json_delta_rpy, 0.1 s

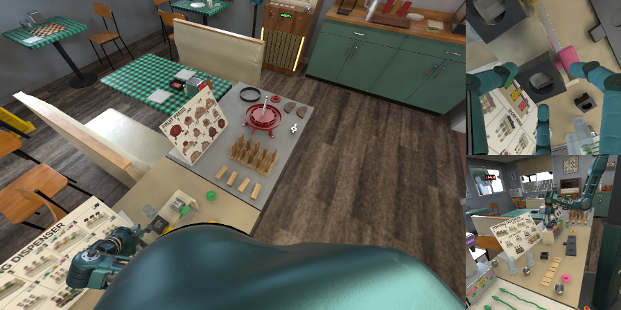R 331 254 181, 0 1 -100, -91 42 0, 76, tips 0 -46 152, 40 23 152, -40 23 153. Base. Head -25 55. Camera 95 -31 924, 52 -24 -82, -42 -91 0

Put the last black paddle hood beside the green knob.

{"arm": {"position": {"x": -5.1, "y": 4.9, "z": 5.4}, "rotation": {"roll": 0.0, "pitch": 0.0, "yaw": 2.1}}}
